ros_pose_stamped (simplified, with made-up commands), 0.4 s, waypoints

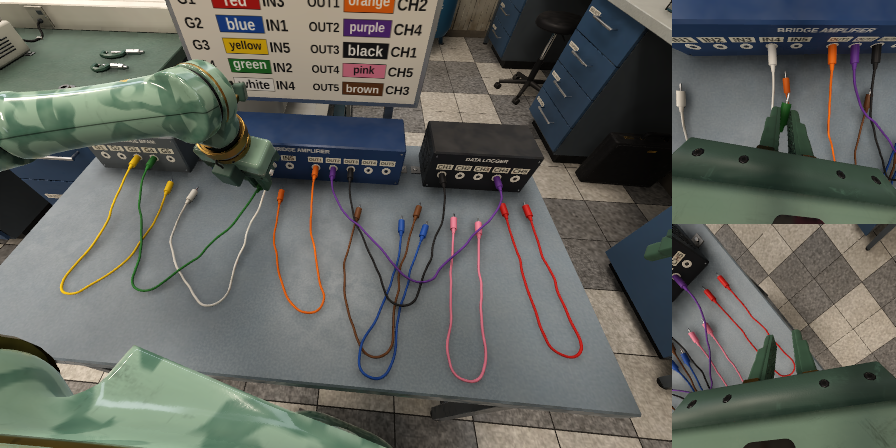R 464 -320 153, 33 -8 -94, -23 -97 0, 23. L 461 279 95, 35 -1 -94, -1 -100 0, 12. Base. Head 19 53. Camera 149 24 472, 57 20 -80, 33 -94 0
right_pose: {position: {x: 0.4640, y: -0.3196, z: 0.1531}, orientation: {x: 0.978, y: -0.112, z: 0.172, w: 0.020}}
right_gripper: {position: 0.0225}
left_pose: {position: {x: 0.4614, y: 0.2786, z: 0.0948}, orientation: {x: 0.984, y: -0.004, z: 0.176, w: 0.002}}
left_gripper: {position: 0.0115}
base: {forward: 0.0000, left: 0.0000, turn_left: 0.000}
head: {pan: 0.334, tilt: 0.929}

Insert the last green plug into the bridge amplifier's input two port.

right_pose: {position: {x: 0.4639, y: -0.3193, z: 0.1533}, orientation: {x: 0.978, y: -0.116, z: 0.171, w: 0.022}}
left_pose: {position: {x: 0.4687, y: 0.3584, z: 0.0865}, orientation: {x: 0.981, y: 0.091, z: 0.173, w: -0.017}}
left_gripper: {position: 0.0002}
base: {forward: 0.0001, left: 0.0001, turn_left: 0.000}
